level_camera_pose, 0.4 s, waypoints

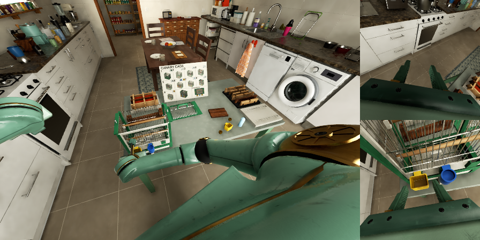R -228 589 297, -21 73 64, 95 1 31, 63. L -533 322 277, -73 57 38, 46 -1 89, 50. Base. Head -33 47. Camera 695, 0 74 68, 100 0 0
R443647324479573564595501531063 L367580319427557538546499589050 B500500500 E500500

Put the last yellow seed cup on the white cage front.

R463637325464565566588500548069
